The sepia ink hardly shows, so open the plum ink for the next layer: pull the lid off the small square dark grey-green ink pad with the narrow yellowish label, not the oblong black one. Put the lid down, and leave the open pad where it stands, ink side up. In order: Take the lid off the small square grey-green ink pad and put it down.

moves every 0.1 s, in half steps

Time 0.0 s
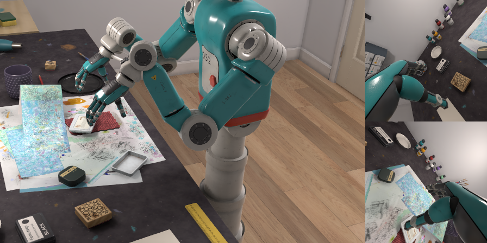C531 R450661562500600500408500460064t510492581i514569582m503570583r492570580l481569568e493656604 L466648501500600500592500540063t510508581i514431582m503430583r492430580l481431568e517651499

R502498500 L504498500
Lt505498501i500498499m500499500
Lt524483500i501494497m500494499r500498499
L502500500t538462491i502484491m500485497r499491497l498497498
Lt534445478i503480486m500474489r498481490l496494496
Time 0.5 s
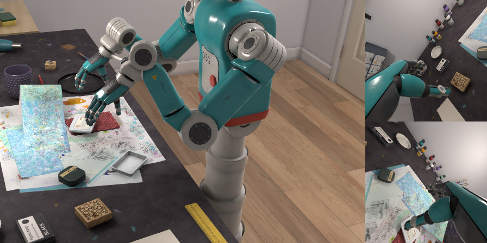C531 R450661562500600500408500460064t510492581i514569582m503570583r492570580l481569568e493656604 L466648501500600500592500540059t532494582i515424579m503424582r492427579l481431567e517651499

Lt509441469i503482485m500476486r497481489l493489491
Lt490456474i502489490r498484488l494490490
Lt487478487i501495495r499494495l496495495
Lt492493497i501500500m500499500
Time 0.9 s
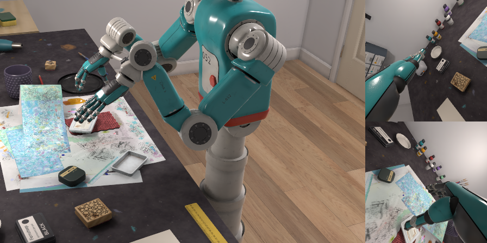C531 R450661562500600500408500460064t510492581i514569582m503570583r492570580l481569568e493656604 L466648501500600500592500540022t542435551i518406565m503400569r489406567l475421559e517651499

Lt497502505i501506506m500515511r500509507
Lt493507509i501514511m501554512r502540513l502517510
Lt488511510i501517512m501571486r504565493l508545505
Lt484512507m501555462r504557467l511553483
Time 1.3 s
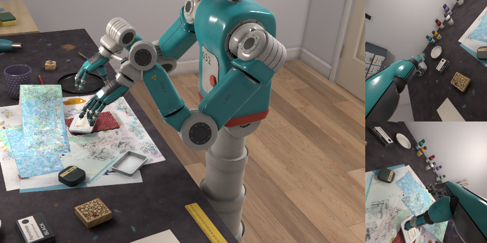C531 R450661562500600500408500460064t510492581i514569582m503570583r492570580l481569568e493656604 L466648501500600500592500540000t534440559i519418575m503450581r491445580l477439569e517651499

Lt488507503r503530461l508536468
Lt494503501i500504502r501506476l505512473
Lt498502501i500503502m500500494
Lr500500496l501500496
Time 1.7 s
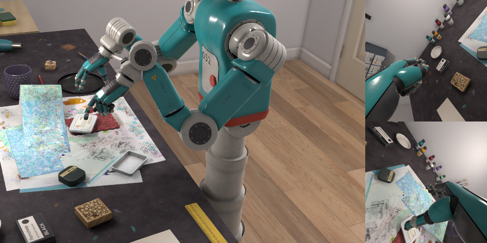C531 R450661562500600500408500460064t510492581i514569582m503570583r492570580l481569568e493656604 L466648501500600500592500540000t522446562i519426579m504474543r494476541l486476538e517651499

R504506500 L504504498i500502501
R504520500e498516502 L504520498t500502500e500518496
R504536500e494534502 L502536500e499534488
R502546500e492544502 L502546500e499542482
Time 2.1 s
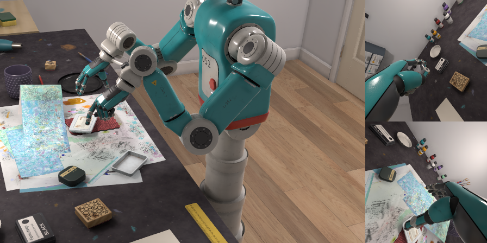C531 R450666562500600500408500460064t510492581i514569582m503570583r492570580l481569568e494659605 L466652500500600500592500540000t522448563i519428580m504474542r494476539l486476536e518655498

R502546498e494544502 L502546500e499540482
R502538500e492540500 L504540500e497536484
R504522500e490528500 L504524500e495524488
Le496508492
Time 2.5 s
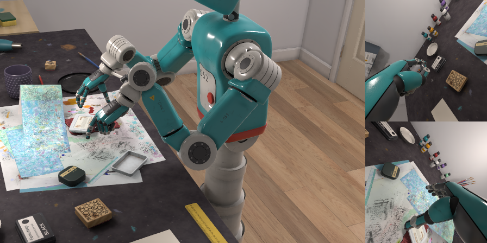C531 R450674562500600500408500460064t510492581i514569582m503570583r492570580l481569568e492668606 L466660500500600500592500540000t522449562i519428580m504474542r494476539l486476536e517663494

hold
hold
hold
R502500500
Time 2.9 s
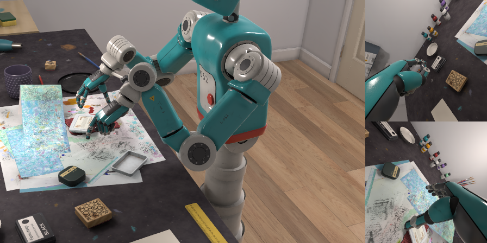C531 R450674562500600500408500460064t510492581i514569582m503570583r492570580l481569568e492668606 L466660500500600500592500540000t522449562i519428580m504474542r494476539l486476536e517663494

R502500498 L502502500
R499510486498494500500 L500520510506498506500e514508497
R495522472498486498500 L501542522515494511500e528522501
R490536456496476496500 L500566532521490515500e545538516
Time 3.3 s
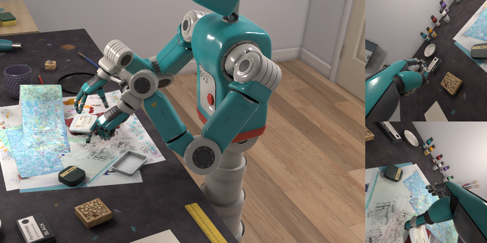C531 R449677558501600499411500454064t510492581i514569582m503570583r492570580l481569568e492668604 L466666504495600506590502543000t522449562i519428580m504474542r494476539l486476536e521665494

R487544443494470496500 L496584540525488519500e556548531
R485548439494470496500 L496592546527486521500e559544529
R485548439494470496500 L496594546529486521500e559534521
R485546439494468494500 L496592546529488521500e555528527
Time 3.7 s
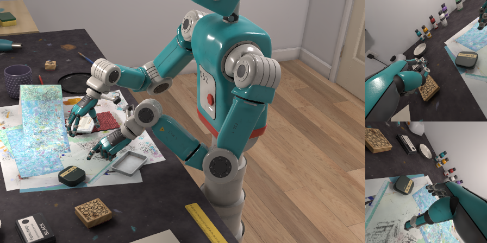C531 R445687545505600495424501435064t510492581i514569582m503570583r492570580l481569568e490669598 L464685513480595524585505552000t522449563i519428580m504474542r494476539l486476536e533674499

R485546439494468494500 L496592546529488521500e547522530
R485546441494470496500 L496588544527488521500e535514524
R485544445494472496500 L496582540525488521500e523508515
R488538453496476498500 L498568534521490517500e511506518
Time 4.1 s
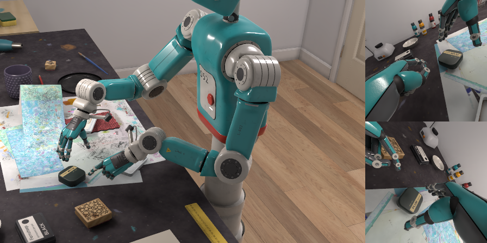C531 R442697533510599493439500420064t510492581i514569582m503570583r492570580l481569568e486668589 L462703523465585539580506560000t522449563i519428580m504474542r494476539l486476536e541677504

R492530460496482498500 L497554528517492513500e505506524
R497516476498490498500 L499530516510496508500
L502510506
hold
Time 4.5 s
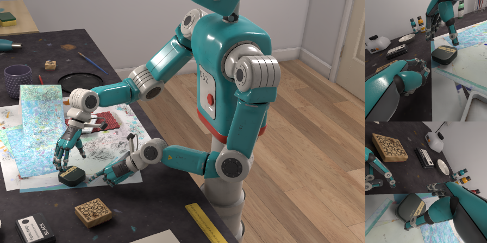C531 R441700529512599493445500417064t510492581i514569582m503570583r492570580l481569568e484667583 L462709526460581543578505562000t522449563i519428580m504474542r494476539l486476536e542678508

L502498500
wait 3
R504498502 L502496500
L504496500
hold
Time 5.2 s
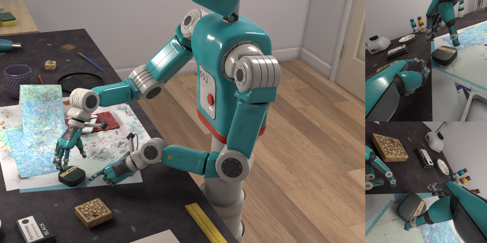C531 R441700529512599493444500417064t510492581i514569582m503570583r492570580l481569568e484667584 L462709526460581543578505562000t522449563i519428580m504474542r494476539l486476536e542678507

R504498500500498500500
hold
hold
R504520498 L498502502
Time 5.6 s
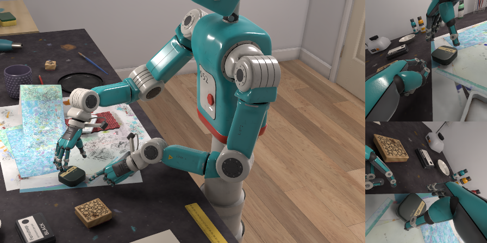C531 R441700529512599493445500416064t510492581i514569582m503570583r492570580l481569568e484667584 L462709526460581543578505562000t522449563i519428580m504474542r494476539l486476536e542678507

R506540498 L496506504
R506538498500502500500 L492508504
R504528500 L492510506
R504522500 L492512506
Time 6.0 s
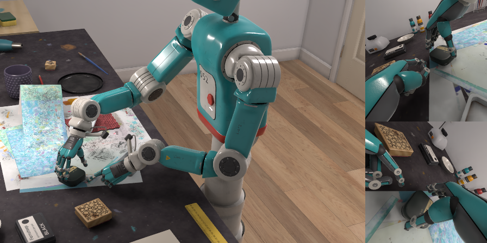C531 R441707529512599493445500417064t510492581i514569582m503570583r492570580l481569568e486668582 L460711527460581543578505562000t522449563i519428580m504474542r494476539l486476536e540678509

R504518500 L490512506
R502514500 L490508506
R502512500t500505501i500496501m500494500r500494500l500496502 L492506506
Rt500510502i500491502m500498500 L494504506
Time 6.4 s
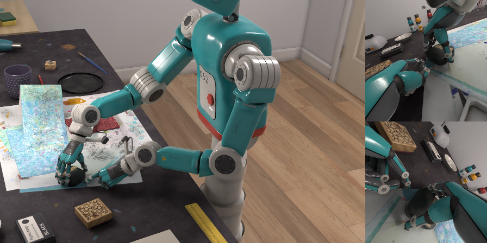C531 R441711529512599493445500417064t510493582i514569582m503569583r492569580l481568568e486668581 L458713528460581543578505562000t522449563i519428580m504474542r494476539l486476536e538678511

Rt501526502i500486502m500492500r500493500l500495503 L494502504
Rt501528500i499486502m500493500 L496500502
Rt501529498i499485501m500492500r500495501l500497502 L496500504
Rt500529498i499483501m500492500r500494501l501498501 L496500504
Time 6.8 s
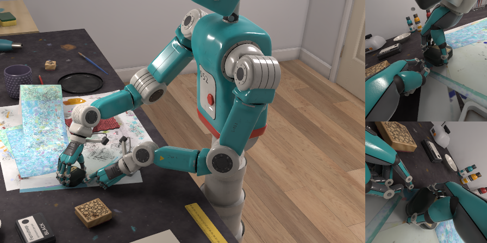C531 R441711528512599492445500417056t511500583i513565583m502565583r491565580l481565570e486668581 L457713529460581543578505562000t522449563i519428580m504474542r494476539l486476536e537678512

Rt500529497i500482501m500491500l501498501 L496500502
Rt499531497i500482501 L494500504
Rt499533496i500481501m501491500 L492500508
Rt499535495 L490502508
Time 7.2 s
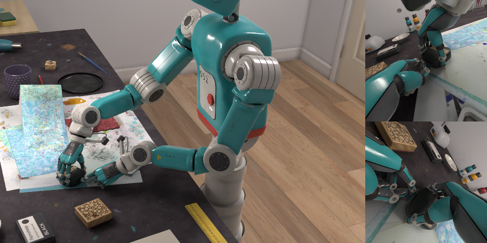C531 R441711528512599492444500417055t511499583i513564583m502564583r491564581l481564570e486668581 L455714530460581543578505562000t522449563i519428580m504474542r494476539l486476536e535677513

Rt501536494i500480500m501490499r501494500 L490502508
Rt502537494i500478500m501489500 Li502499500
Rt504539493 Li502498500
R506496498t505540492i500478500r501492501l500497501 Li503498499
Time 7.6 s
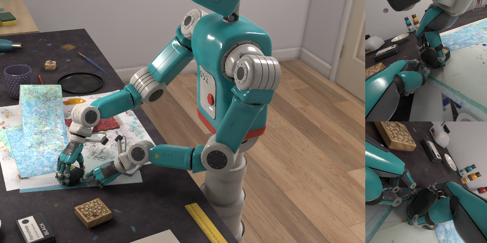C531 R441711529511599492444500417055t507499583i513564583m502565583r491565580l481565569e486668581 L454714531460581543578505563000t522449563i516429581m504474542r494476539l486476536e534677514

R506494498t506542491i500477499m500488499 Li504498499
R506490498
R506488498t506544489i501475499m501487499l500499500 Li505498499
R506488500t504545488i501474499l500496502
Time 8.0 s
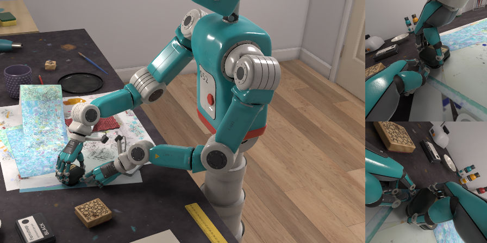C531 R441710529512599492444500417055t510500583i513564583m502564583r491564580l481565569e486668581 L454714531460581543578505563000t522449563i517427580m504474542r494476539l486476536e533677514

R504488500t503546487i501473499m501486499 Li505499500
R504486500t503547486i500472498 L502498500i505500500
R504482500t503548485i500471498m501485499r501491500l501497501 L506498498i505500500
R504478500t503549484i500470498l501496501 L514494493i505501500
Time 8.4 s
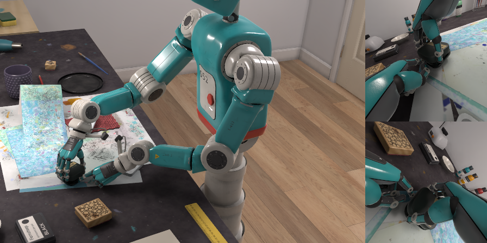C531 R441707529512599492444500417055t511500583i513564583m502564583r491564580l481564570e486668582 L454714530460581543578505563000t522449563i520427580m504474542r494476539l486476536e534677514

R504476500t503550483i500469498m501484499l501497501 L520492491i503500500
R504476500t502551482i500468497r501491500l500498501 L525490485i499501500
R504480500t501552481i500467497r501490500l500497501 L529490483i496501500
R502486500t501553479i499466496m500483498 L521494487
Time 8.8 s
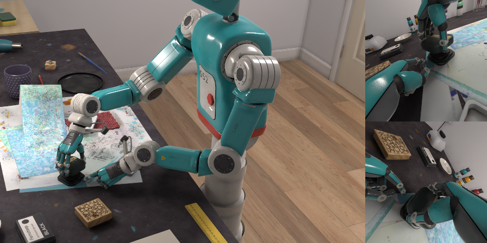C531 R441703528512599492444500417054t512500583i514565583m503564583r492564580l481564570e485667583 L458712528460581543578505562000t522449563i521428580m504474542r494476539l486476536e539678511

R502494500
Rt502555477m500483498 L502498500
hold
hold
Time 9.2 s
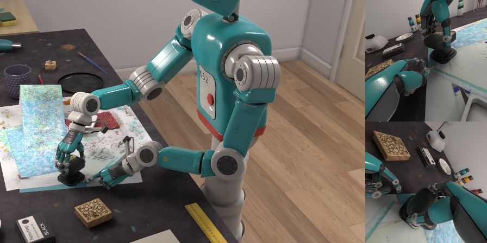C531 R441702528512599492444500417054t510500583i512564583m502564583r491564580l481564570e485667583 L459712527460581543578505562000t522449563i519428580m504474542r494476539l486476536e539678510

R511498523 L508488496
R516500551 L516474491
R524502577 L525464489
R526506587 L531458486
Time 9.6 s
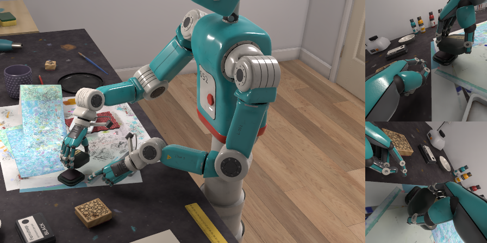C531 R444703538512599492444500417054t510500583i512564583m502564583r491564580l481564570e488669591 L462708525460581543578505562000t522449563i519428580m504474542r494476539l486476536e542678508

R526516579500498502500 L537458486
R519528559 L541460486
R512534531500500500500 L543462486e531494470
R505534512 L541464486
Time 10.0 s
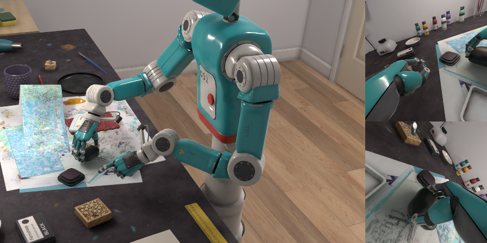C531 R448708550511599492445500417054t510499582i512564583m502564583r491564580l481564570e494670602 L470699523460581543578505562000t522449563i519428580m504474542r494476539l486476536e549678503

R502524500 L537470488
R502514498 L530478491
R504506500 L518488495
hold
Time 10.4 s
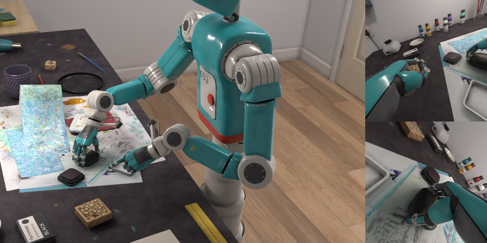C531 R448712550512599492445500417054t510499582i512564583m502564583r491564580l481564570e494671601 L475695521460581543578505562000t522449563i519428580m504474542r494476539l486476536e554677500

L502498500
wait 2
Rt499532496i501483501m501492500r501495501l500499501
R502498500t500500501i500499500m500499500r500500501l500500501
Rt500498500i500502500m500502500r500502500l500502499
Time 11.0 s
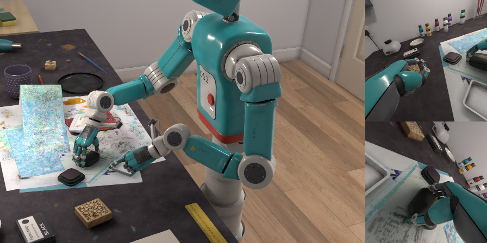C531 R448712550511599492445500417056t510498582i513564583m502564583r491565580l481565570e494671601 L475695521460581543578505562000t522449563i519428580m504474542r494476539l486476536e554677500

Rt500497500i499504500m500504500r500504500l500503498
R502498500m500504500
hold
hold
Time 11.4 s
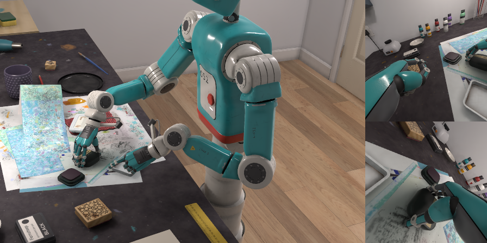C531 R448712550511599492445500417064t510494582i512568583m502568583r491568581l481566569e494671601 L475695521460581543578505562000t522449563i519428580m504474542r494476539l486476536e554677500

R502498500
hold
hold
R502496500
hold
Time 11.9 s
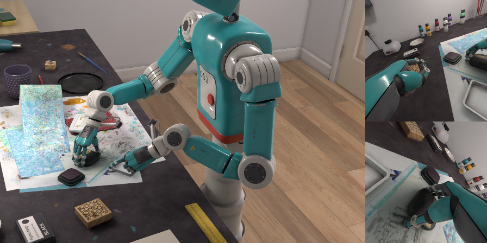C531 R448711550511599492445500417064t510494582i512567583m502569583r491568581l481566569e494671601 L475695521460581543578505562000t522449563i519428580m504474542r494476539l486476536e554677500

R502492500
R502486500t501502500
R504476502
R506462504t501501499
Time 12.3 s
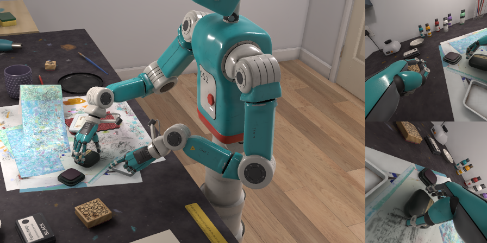C531 R448708550511599492445500417062t510496582i512567583m502569583r491568581l481566569e494670602 L475695521460581543578505562000t522449563i519428580m504474542r494476539l486476536e554677500

R510450510t500499500m500501500r500502500l500504498
R517438515t499497500i501502500l500505497
R525430527t499497500l500503498
R534426540
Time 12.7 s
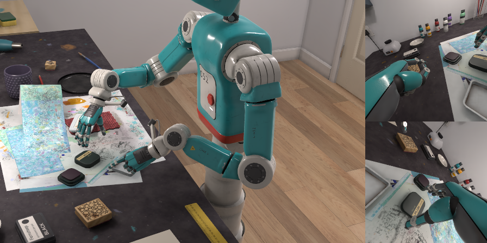C531 R452695555511599492445500417064t510493582i513568582m502569583r491570580l481570567e494668608 L475695521460581543578505562000t522449563i519428580m504474542r494476539l486476536e554677500

R538430544t500499500i501501500l500499501
R536440538
R525460525
hold
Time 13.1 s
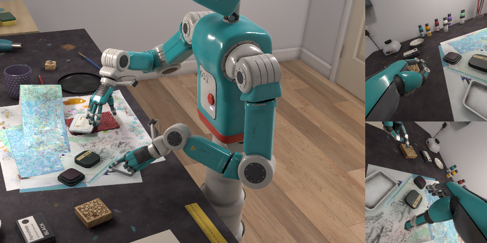C531 R457684562511599492445500417064t510493581i514569582m502569583r491570580l481569567e497663618 L475695521460581543578505562000t522449563i519428580m504474542r494476539l486476536e554677499

R504496502
R502498500
hold
hold
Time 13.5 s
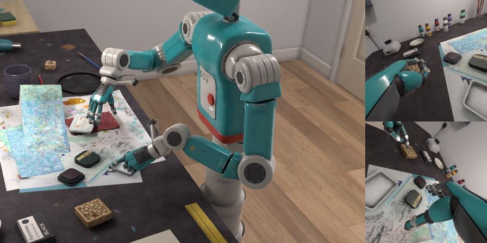C531 R457684562512599492445500417064t510493581i514569582m502569583r491570580l481569567e497663618 L475695521460581543578505562000t522449563i519428580m504474542r494476539l486476536e554677499

hold
hold
hold
hold
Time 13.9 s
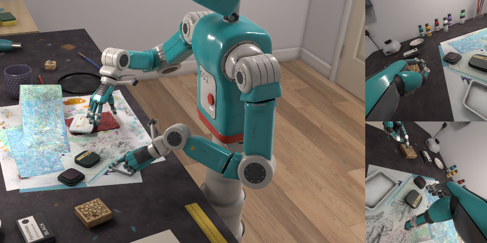C531 R457684562512599492445500417064t510493581i514569582m502569583r491570580l481569567e497663618 L475695521460581543578505562000t522449563i519428580m504474542r494476539l486476536e554677499

done
